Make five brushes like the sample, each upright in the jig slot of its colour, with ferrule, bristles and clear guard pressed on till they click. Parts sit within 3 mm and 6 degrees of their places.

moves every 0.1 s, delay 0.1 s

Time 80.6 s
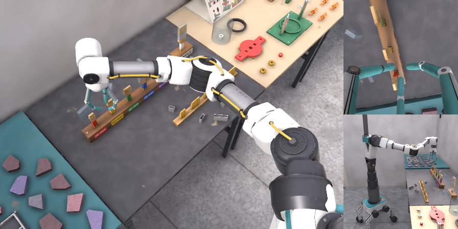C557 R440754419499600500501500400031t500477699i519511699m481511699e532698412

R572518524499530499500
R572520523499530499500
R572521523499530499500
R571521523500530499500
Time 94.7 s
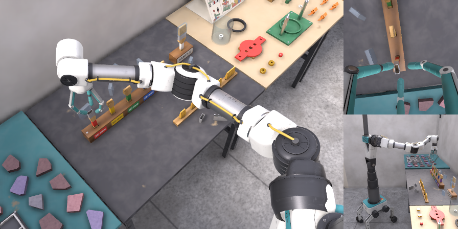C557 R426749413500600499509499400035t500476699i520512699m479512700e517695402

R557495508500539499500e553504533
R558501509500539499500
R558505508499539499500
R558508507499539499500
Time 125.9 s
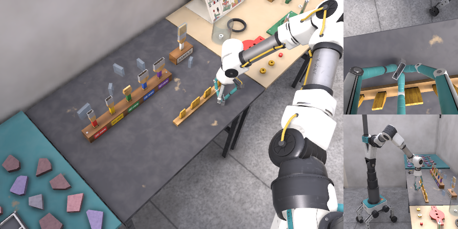C557 R557785451499600501401500489012t500485699i509506699m492506699e612647415

R441457498499515499500t500506498m503495498
R428461498499518499500i499496499e477525517
R422464498499520499500
R419466497499520500500i499496499m502494498
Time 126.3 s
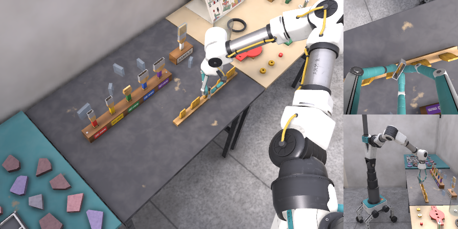C557 R538770450500600501400500506010t500485699i508506698m493506698e610648417

R419467496499521500500
R419468495499521500500
R421469496500521500500
R421469496500520500500m501494499
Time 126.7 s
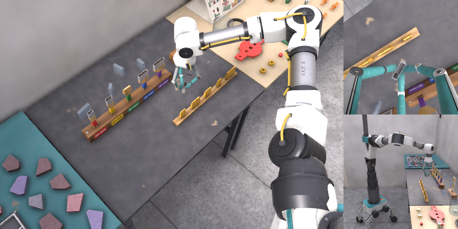C557 R514761449501600500403501526010t500484699i508505698m493505698e597660424

R420470495500520500500
R419474495499521500500
R418479495500521500500i496497498m505496498e412560491
R419486495500520500500
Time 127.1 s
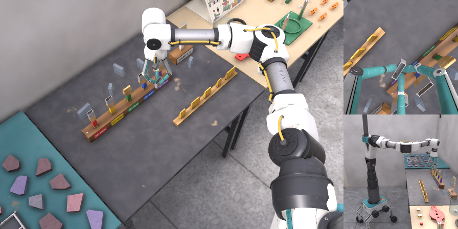C557 R484751448501600498414502550010t500484699i508505698m493505698e576681427

R422492495500519500500
R436504496501515500500
R454513498501511500500
R475513499502507500500
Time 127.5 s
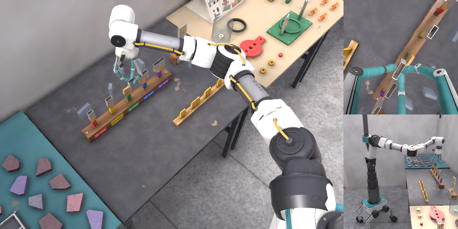C557 R460750446501600496426503567009t500485699i507506698m494506698e547694420

hold
hold
hold
R501499499
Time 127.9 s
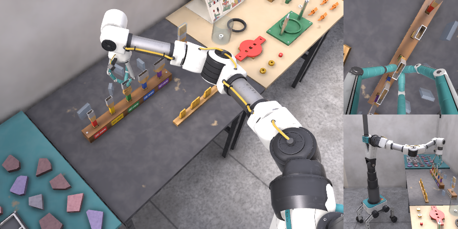C557 R455753446501600497429503570009t500485699i507506698m494506698e540696417

hold
R500499499500500499500
R499500500500500497500
R499501500
R499504500
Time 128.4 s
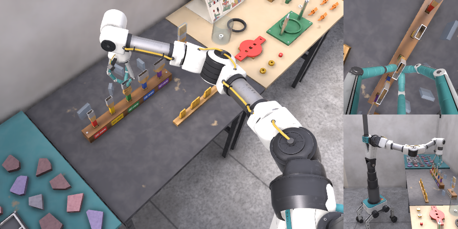C557 R455753447502600498429503570009t500485699i507506698m494506698e539696416

R501506499500500499500
R502507500
R501507499
R501506499
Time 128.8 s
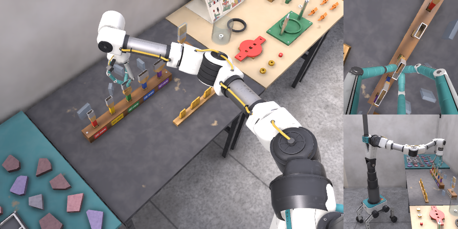C557 R455755447504600498429505570009t500485699i507506698m494506698e537697415

R501504498
hold
hold
R501499499i498496499m503495498
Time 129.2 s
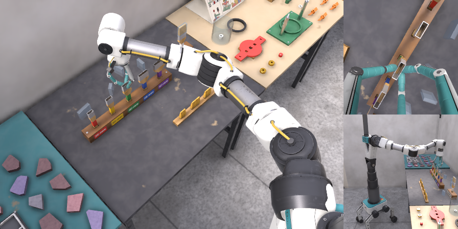C557 R455757447504600498429505570009t500485699i507506698m494506698e537698415

hold
hold
hold
hold
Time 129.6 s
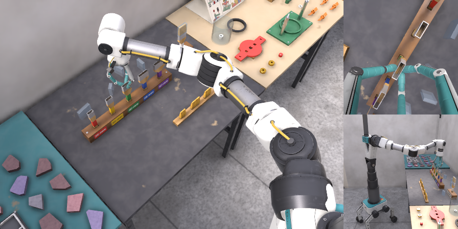C557 R455758447504600498429505570009t500485699i507505698m494505698e537698415

R502498498
R503497498
hold
hold
hold
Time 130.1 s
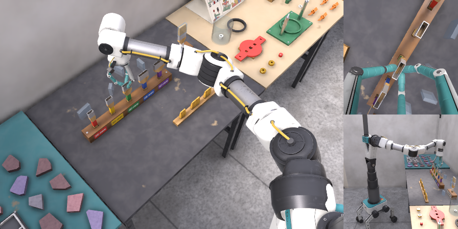C557 R455757447504600498429505570009t500485699i507505698m494505698e537698415

R502500498502500501500t500509498i495495499m505493498
R502502497503500502500t500515495i487491495m512489494
R502505497t500522492i480486490m520484489
R502507498m520484489
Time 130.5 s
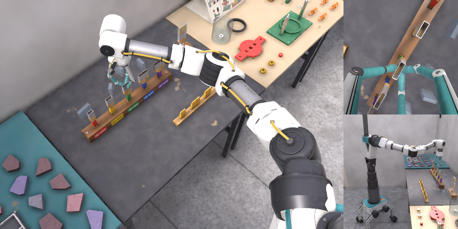C557 R455758447503600499429503570007t500485699i506505698m495505698e538698416

R501508498501500501500t500522492i482486490m520484489
R501508498
R502508498m520483489
hold
